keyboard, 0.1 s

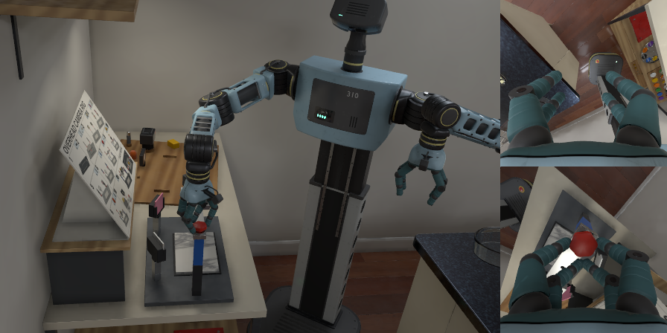R -80 726 1052, 0 100 0, -71 0 -71, 32, tips 19 -24 130, 19 24 131, -19 4 131, -19 -7 131. L 479 579 1045, 0 100 0, -89 0 46, 60, tips 19 38 131, 19 -38 131, -19 -37 131, -19 38 131. Base. Camera 978, 4 46 89, 100 -9 0

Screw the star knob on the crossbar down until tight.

R> d1 w1 e4 x17 thumb 0 3 -3 index 0 -4 -5 middle 0 -3 -6 ring 0 3 -6
